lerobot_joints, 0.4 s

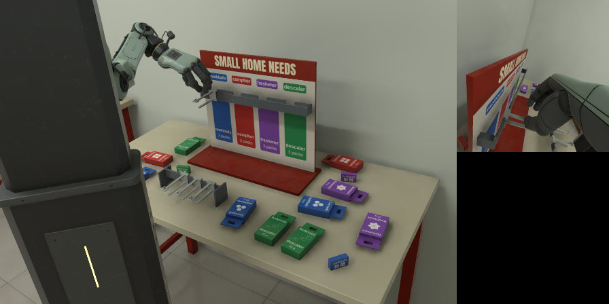R joints 17 20 83 -56 -114 113, 489 -322 1055, 0 -39 -92, -80 -56 23, 22, tips 20 36 148, 31 77 150, 8 78 149, -13 48 79. Torso joints 843. Base. Camera -857 -204 1522, 87 -12 -47, -18 -98 -9
{"j1.pos": 16.9, "j2.pos": 20.2, "j3.pos": 83.2, "j4.pos": -55.8, "j5.pos": -113.6, "j6.pos": 113.3, "grip.pos": 19, "thumb_x.pos": 20.0, "thumb_y.pos": 36.3, "thumb_z.pos": 147.9, "index_x.pos": 30.5, "index_y.pos": 76.7, "index_z.pos": 149.7, "middle_x.pos": 8.2, "middle_y.pos": 78.0, "middle_z.pos": 149.0, "ring_x.pos": -13.0, "ring_y.pos": 48.4, "ring_z.pos": 79.0, "t1.pos": 842.7, "forward.pos": 0.0, "left.pos": 0.0, "turn_left.pos": 0.0}

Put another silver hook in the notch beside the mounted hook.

{"j1.pos": 18.0, "j2.pos": 8.9, "j3.pos": 104.9, "j4.pos": -48.3, "j5.pos": -113.4, "j6.pos": 105.0, "grip.pos": 22, "thumb_x.pos": 19.2, "thumb_y.pos": 33.9, "thumb_z.pos": 148.6, "index_x.pos": 30.2, "index_y.pos": 78.7, "index_z.pos": 149.7, "middle_x.pos": 7.9, "middle_y.pos": 79.1, "middle_z.pos": 150.0, "ring_x.pos": -13.2, "ring_y.pos": 48.4, "ring_z.pos": 79.7, "t1.pos": 842.7, "forward.pos": 0.0, "left.pos": 0.0, "turn_left.pos": 0.0}
